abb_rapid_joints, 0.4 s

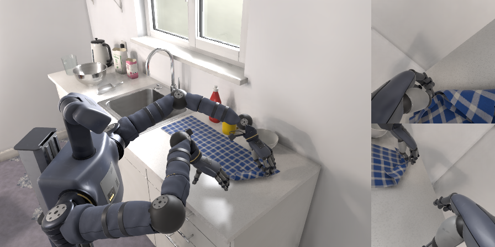R joints 109 9 -89 103 -107 92 -86, 481 71 1027, 0 0 -100, 100 0 0, 96, tips 15 -12 123, 21 106 124, 4 106 125, -13 107 122, -28 104 102. L joints -67 142 47 64 -29 41 132, 694 263 943, 7 -6 -100, -71 70 -9, 3, tips 20 -74 107, 21 -91 126, 4 -92 125, -12 -84 123, -28 -94 108. Torso joints 608. Camera 498 -744 1789, -11 85 -52, 99 11 -3
T_ROB_R: MoveAbsJ [109.2,8.6,-88.8,102.8,-107.5,92.4,-86.3], vmax, fine, tool0;
T_ROB_R: g_MoveTo 96.0;
T_ROB_R: Set_thumb [14.9,-11.9,123.1];
T_ROB_R: Set_index [21.1,105.6,124.2];
T_ROB_R: Set_middle [3.9,106.2,125.3];
T_ROB_R: Set_ring [-12.6,106.7,121.6];
T_ROB_R: Set_little [-28.2,104.3,102.2];
T_ROB_L: MoveAbsJ [-66.8,141.8,47.0,63.7,-29.2,40.8,132.0], vmax, fine, tool0;
T_ROB_L: g_MoveTo 2.6;
T_ROB_L: Set_thumb [19.6,-73.7,107.4];
T_ROB_L: Set_index [20.7,-91.1,125.7];
T_ROB_L: Set_middle [4.2,-91.6,125.3];
T_ROB_L: Set_ring [-12.0,-84.1,123.2];
T_ROB_L: Set_little [-27.8,-93.7,107.6];
Set_torso [607.7];

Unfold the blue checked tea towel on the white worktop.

T_ROB_R: MoveAbsJ [109.2,8.6,-88.8,102.9,-107.5,92.4,-86.2], vmax, fine, tool0;
T_ROB_L: MoveAbsJ [-65.8,141.6,46.4,64.6,-29.4,40.1,132.7], vmax, fine, tool0;
T_ROB_L: g_MoveTo 4.3;
T_ROB_L: Set_thumb [19.6,-73.0,106.3];
T_ROB_L: Set_index [20.6,-93.3,125.2];
T_ROB_L: Set_middle [4.2,-93.6,125.1];
T_ROB_L: Set_ring [-12.4,-93.1,121.8];
T_ROB_L: Set_little [-27.9,-94.8,107.2];
